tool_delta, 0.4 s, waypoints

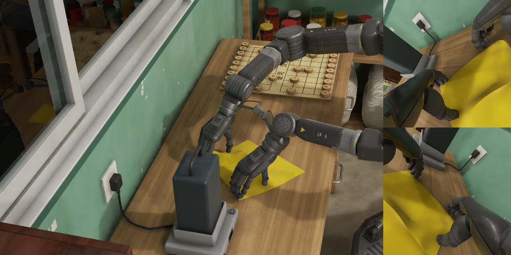R 9 1136 1471, -1 100 0, -77 -1 -64, 65, tips 15 8 124, 21 86 125, 4 88 125, -12 88 122, -28 89 109. L 94 1138 1320, -2 100 0, 94 1 34, 76, tips 15 -2 125, 21 -93 125, 4 -93 126, -13 -93 122, -27 -94 108. Camera 1153, -4 57 82, 100 7 0

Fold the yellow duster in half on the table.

R504485485498500504477t500509500i500487500m500487500r500487500l500487500 L501500503501500500498t501498500i500500500m500500499r500500500l500499500
